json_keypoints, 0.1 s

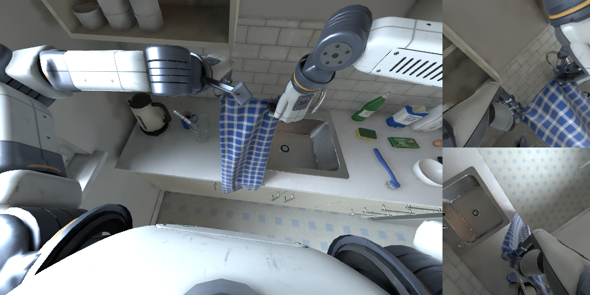R 442 -122 1390, 73 24 -63, -60 -21 -77, 0, tips 14 39 125, 22 49 125, 3 48 126, -13 47 122, -27 49 109. L 435 39 1419, 29 -9 -95, -90 30 -31, 0, tips 17 -36 124, 23 -50 125, 4 -47 125, -13 -47 122, -28 -49 109. Head 7 61. Camera 104 8 1706, 47 6 -88, 12 -99 0
{"right": {"points": [353.6, -151.5, 1466.5, 447.6, -120.1, 1398.1, 435.7, -124.4, 1382.7], "thumb": [14.1, 39.1, 124.8], "index": [22.3, 49.5, 125.4], "middle": [3.2, 47.8, 125.8], "ring": [-12.6, 47.2, 121.8], "little": [-27.3, 48.7, 108.8]}, "left": {"points": [400.0, 49.0, 1532.9, 426.3, 41.6, 1415.6, 444.4, 35.6, 1421.8], "thumb": [17.4, -36.3, 124.4], "index": [22.8, -49.5, 125.5], "middle": [4.4, -46.7, 125.5], "ring": [-13.0, -46.8, 122.0], "little": [-27.8, -48.8, 108.7]}, "head": [0.119, 1.073]}

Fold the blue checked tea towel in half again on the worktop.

{"right": {"points": [382.4, -150.9, 1451.6, 478.9, -119.5, 1386.8, 467.5, -123.5, 1370.9], "thumb": [18.3, 67.2, 112.0], "index": [19.3, 33.6, 118.4], "middle": [4.7, 40.1, 122.0], "little": [-27.1, 48.6, 108.7]}, "left": {"points": [422.8, 52.1, 1517.7, 459.0, 41.6, 1403.3, 476.6, 36.3, 1411.1], "thumb": [17.8, -60.2, 114.5], "index": [19.5, -35.6, 119.9], "middle": [4.8, -40.2, 121.9], "little": [-27.7, -49.2, 109.2]}}
